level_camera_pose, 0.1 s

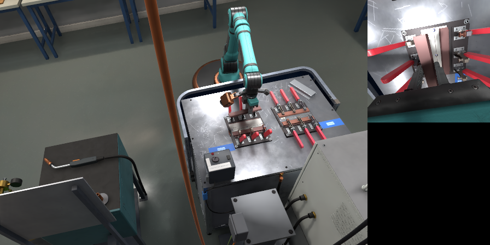R 264 1207 1051, 0 100 0, 25 0 -97, 30. Base. Camera 1340, -7 77 63, 100 9 0
R566802513500600500525500403030 B500500500

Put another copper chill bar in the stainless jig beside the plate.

R569801513500600500519500402020
